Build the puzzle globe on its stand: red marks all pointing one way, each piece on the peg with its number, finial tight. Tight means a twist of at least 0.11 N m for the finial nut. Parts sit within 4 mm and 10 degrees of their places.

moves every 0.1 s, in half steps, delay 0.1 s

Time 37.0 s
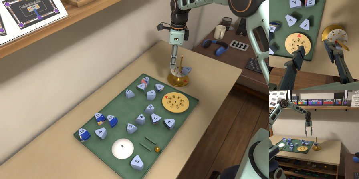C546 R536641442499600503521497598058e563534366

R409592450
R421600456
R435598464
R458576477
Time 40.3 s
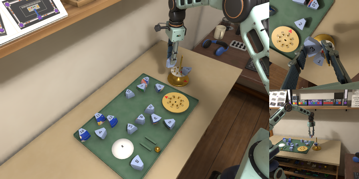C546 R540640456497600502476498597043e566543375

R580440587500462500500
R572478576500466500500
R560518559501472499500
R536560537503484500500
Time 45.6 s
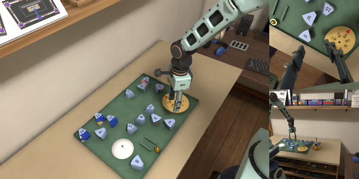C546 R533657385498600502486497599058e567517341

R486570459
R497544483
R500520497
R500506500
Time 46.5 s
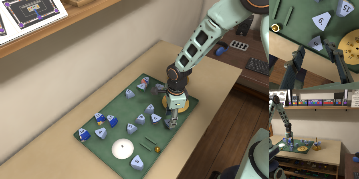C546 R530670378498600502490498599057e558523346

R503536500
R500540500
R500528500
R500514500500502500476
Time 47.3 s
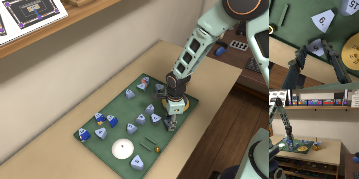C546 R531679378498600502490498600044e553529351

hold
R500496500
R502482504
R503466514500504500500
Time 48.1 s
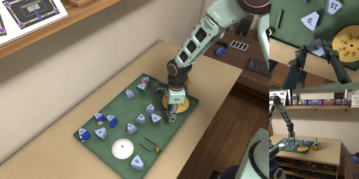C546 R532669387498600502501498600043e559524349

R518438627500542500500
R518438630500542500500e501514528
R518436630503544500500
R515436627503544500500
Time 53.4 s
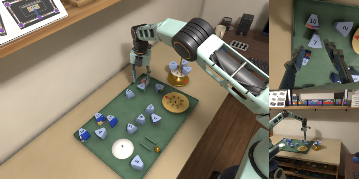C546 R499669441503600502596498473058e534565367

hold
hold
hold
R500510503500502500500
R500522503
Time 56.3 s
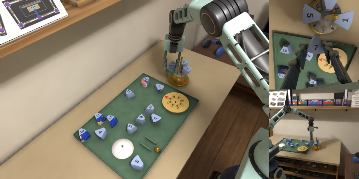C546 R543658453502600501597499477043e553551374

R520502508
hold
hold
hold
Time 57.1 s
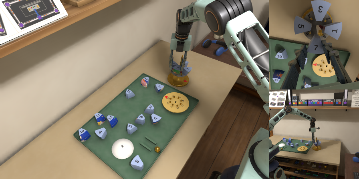C546 R549659455502600501598498478043e556551376

R499512501
R499512499
R500512500
hold
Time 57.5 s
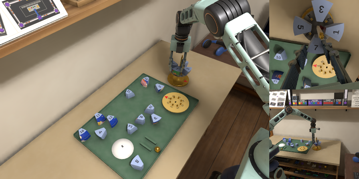C546 R549661456502600500598498478043e556553378

hold
hold
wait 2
R499504499
R500508500
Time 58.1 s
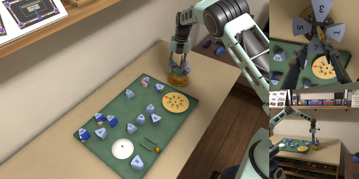C546 R549662456502600500598498478043e556554378

hold
R500502500499500501514
R500500500500500500510
R500500500500500500500
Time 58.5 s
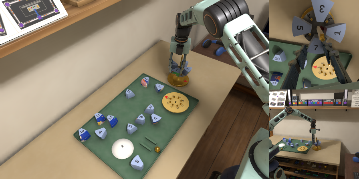C546 R549663456502600500598498478044e556554378

hold
R501498499
R500488500
R497476497500498500500
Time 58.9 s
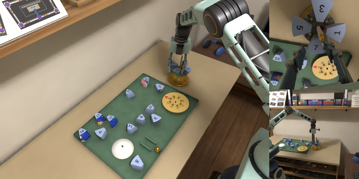C546 R549663456502600500598498478054e556554378

R481476485500488500500
R461484469500474500500
R433494451503456500500
R417506439503446500504
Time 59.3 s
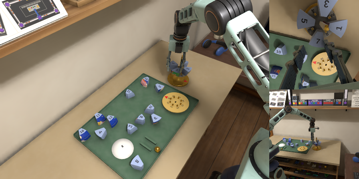C546 R545659453501600500599499488054e555550375

R420532442501448499500
R438554455501458499500
R464556474500476500500
R487540490500490500500
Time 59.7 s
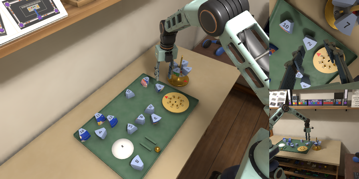C546 R528665441502600502597498524058e549548369

R497522497
hold
R500500500
hold
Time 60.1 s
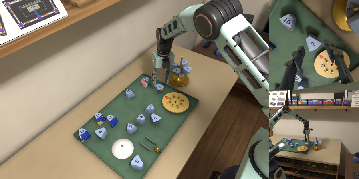C546 R526671440502600503596498529058e547551370

hold
R501510501
R501520501
R501528501
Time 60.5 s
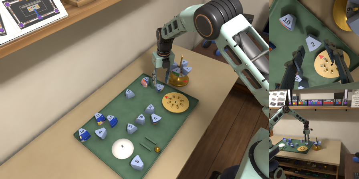C546 R527671440501600503596498529058e547551370

R501528501
R501520501
R500510500500500500476
hold
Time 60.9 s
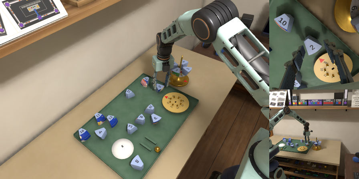C546 R527677440502600502596498529058e547554372

hold
hold
hold
hold
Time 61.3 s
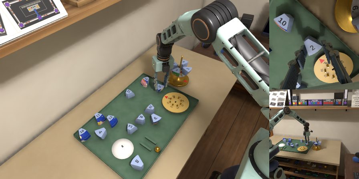C546 R527677440502600502596498529044e547555372

R500496500
R500484500
R501466499
R511436505500492500500
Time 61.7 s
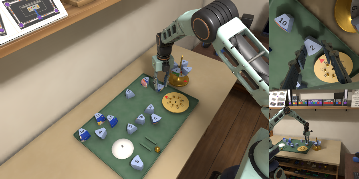C546 R527676440501600503596498529044e547554372

R523410516500484500500
R542398531499470501500e538458495
R559400542499458499500
R572404552499452499500
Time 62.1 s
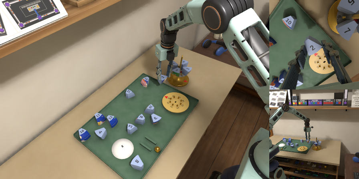C546 R531659443501600503591498540044e552545369

R577408553500448500500
R578410554500446500500
R577418553500444500500
R584440557500442500500
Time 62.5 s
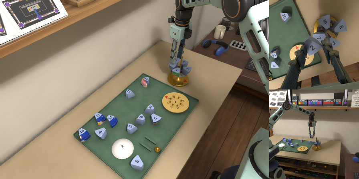C546 R547638455500600503569498572044e565540372

R590466560500440500500
R579514553500446500500
R559558542500458500500
R532584525501476499500
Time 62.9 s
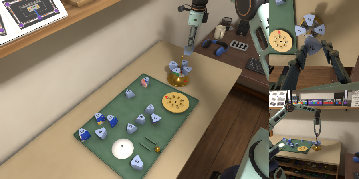C546 R565631466499600502533499594044e576545380

R510584510503490500500
R500564500
R499538499
R499518499
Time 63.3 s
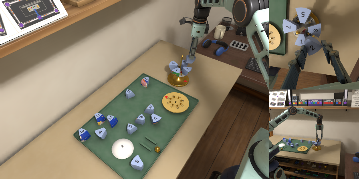C546 R569648469498600502522498598044e579552385

hold
hold
hold
R499504499499500499500
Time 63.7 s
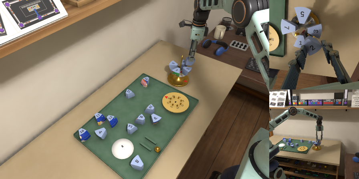C546 R569650469498600503522498597044e578552386

R497510497500500497500
R496520496500500497500
R493526496
R491526497
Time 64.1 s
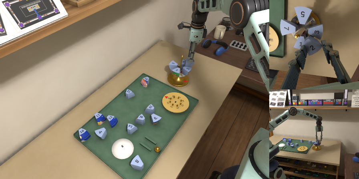C546 R568653469500600502522498597044e577553386

R491522497
hold
hold
R500498500
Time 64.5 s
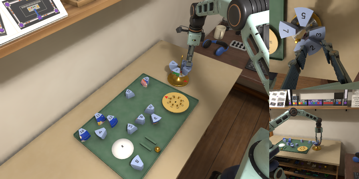C546 R567657468500600502522498597044e576555387

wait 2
R500504500
R500508500
R500510500
R500508500
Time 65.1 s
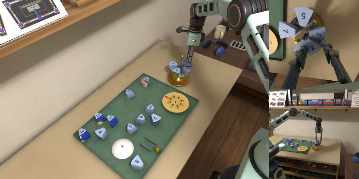C546 R567658468500600502522498597044e576555387

R500510500
R500510500
R500506500
hold
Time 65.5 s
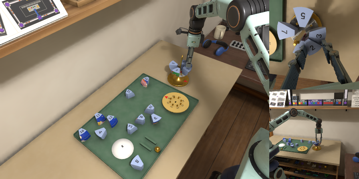C546 R567660468500600502522498597044e576556387

hold
R500500500500500500515
R500500500500500500510
hold
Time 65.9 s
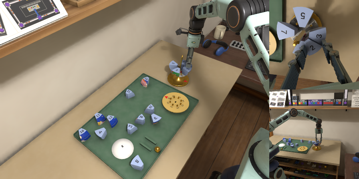C546 R567660468500600502522498597046e576557387

hold
R500498500
R499484499
R497462497
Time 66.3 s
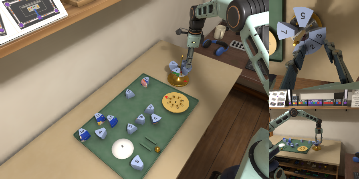C546 R567660468500600502522498597054e576556387

R485430486500498500500
R468408473500496500500
R441410452500492500500
R422430434497488500500
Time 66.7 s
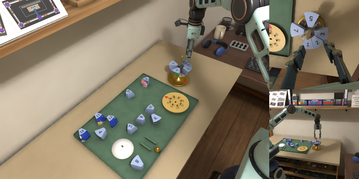C546 R562644464499600503520497598054e575548382

R413456423497486500500
R411482419499486499500e463456443
R411498416500486500500e462466447
R408502416499486501500
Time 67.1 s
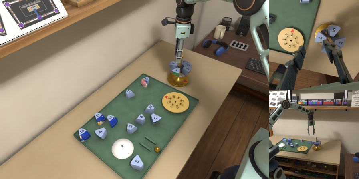C546 R543636448499600503510497599054e568536370

R410500418497486500500
R408500419497486500500
R407502418500486500500
R407500415500484500500
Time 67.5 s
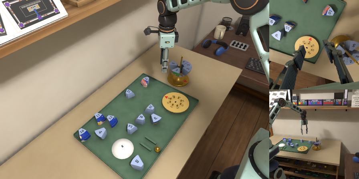C546 R523636430499600502500498600054e561531360

R405500414499484501500
R407502418499486501504
R404502418499486501500
R407500418500486500500
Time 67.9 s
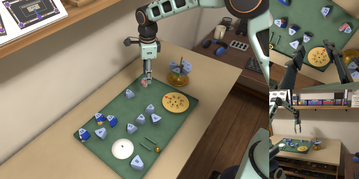C546 R502637412498600502488498599058e555528352

R407500418500486500500
R408502416499486501500
R410512418499486501500
R410522421499486501500
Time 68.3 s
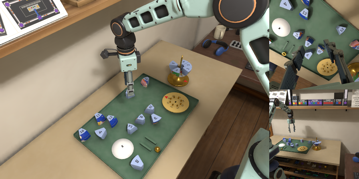C546 R482637394498600502478498597058e547530345

R411542422500486500500
R417562428500486500500
R422578432500488503500e439552481
R426588439500488503500
